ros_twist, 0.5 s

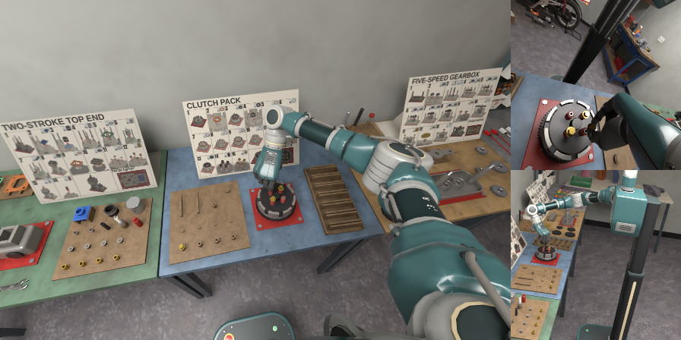R 502 -143 922, 0 0 -100, -87 49 0, 1, tips 15 36 124, 16 59 125, 6 44 65, -10 42 58, -22 41 53. Base. Head -11 53. Camera 127 -18 1527, 59 -11 -80, -19 -98 0

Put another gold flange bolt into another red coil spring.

twist: {linear: {x: 0.004, y: -0.001, z: -0.021}, angular: {x: 0.02, y: 0.00, z: 0.00}}
gripper: {position: 0.000}
thumb: {thumb_x: 0.000, thumb_y: 0.000, thumb_z: 0.000}
index: {index_x: 0.000, index_y: 0.000, index_z: 0.000}
middle: {middle_x: 0.000, middle_y: 0.000, middle_z: 0.000}
ring: {ring_x: 0.000, ring_y: 0.000, ring_z: 0.000}
little: {little_x: 0.000, little_y: 0.000, little_z: 0.000}
cmd_vel: {linear: {x: 0.000, y: 0.000}, angular: {z: 0.000}}
head: {pan: 0.00, tilt: 0.00}
